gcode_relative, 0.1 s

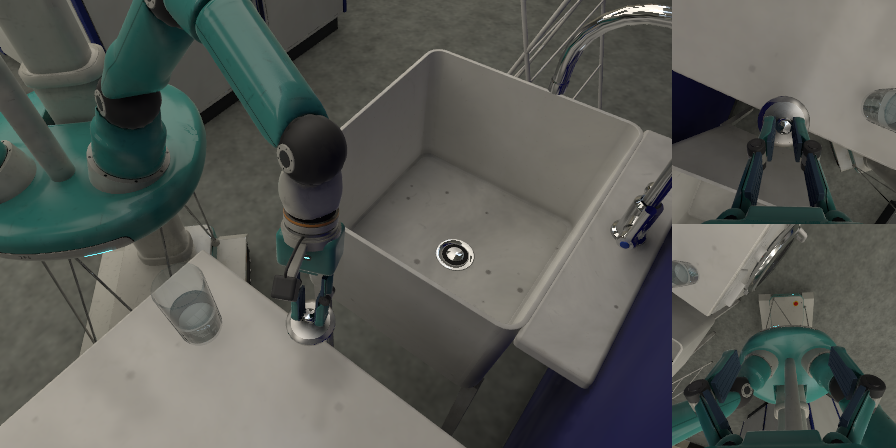R 371 16 644, 0 0 -100, 0 -100 0, 96. L 506 490 405, 28 -11 -95, -38 -92 0, 19. Camera 811 516 980, -61 3 -79, 10 99 -4

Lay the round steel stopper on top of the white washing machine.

T2 G91 G1 X11.0 Y-13.7 Z-12.4 A-0.2 B-0.2 C-2.7 S0.0
